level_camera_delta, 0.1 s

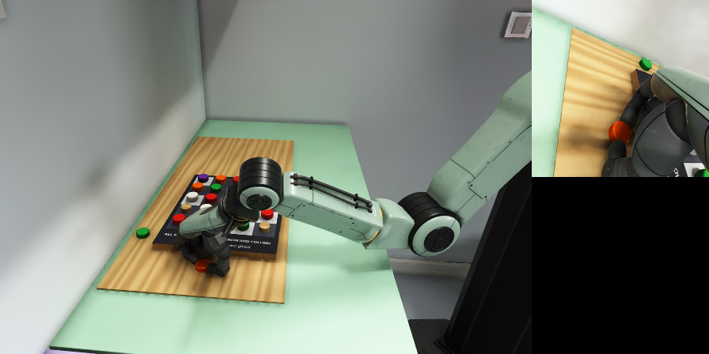R -122 524 561, -1 100 0, -84 0 54, 14, tips 22 33 129, 23 79 130, 8 52 89, -13 48 80. Base. Camera 527, 0 48 88, 100 -1 0

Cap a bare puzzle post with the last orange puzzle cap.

R501501499500500499501t500499500i500499500m500500497r500500498
